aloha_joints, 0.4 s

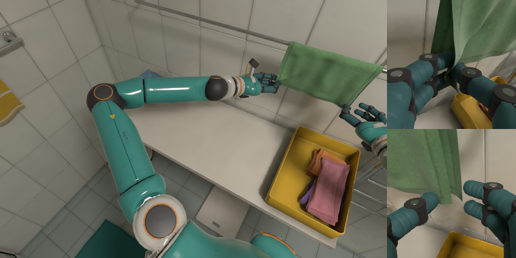R joints 114 64 -90 112 -156 36 8, 621 -25 1179, 82 52 -24, 50 -86 -13, 25, tips 0 -22 145, 12 20 146, -12 20 146. L joints 105 92 -89 115 -140 12 -14, 608 211 1175, 82 -52 -23, -50 -85 16, 0, tips 0 6 146, 12 -4 147, -12 -4 147. Torso joints 463. Base. Camera -7 93 1667, 48 37 -79, 58 -81 -2
[1.830, 1.600, -1.546, 1.999, -2.449, 0.202, -0.250, 0.00, 0.000, 0.006, 0.146, 0.012, -0.004, 0.147, -0.012, -0.004, 0.147, 1.993, 1.117, -1.575, 1.959, -2.720, 0.636, 0.142, 0.19, 0.000, -0.022, 0.145, 0.012, 0.020, 0.146, -0.012, 0.020, 0.146, 0.463, 0.000, 0.000, 0.000]

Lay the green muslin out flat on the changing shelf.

[1.886, 1.666, -1.582, 2.092, -2.364, 0.236, -0.295, 0.00, 0.000, -0.012, 0.137, 0.012, 0.010, 0.141, -0.012, 0.010, 0.141, 1.993, 1.118, -1.574, 1.961, -2.720, 0.637, 0.142, 0.20, 0.000, -0.021, 0.145, 0.012, 0.020, 0.146, -0.012, 0.021, 0.146, 0.463, 0.000, 0.000, 0.000]
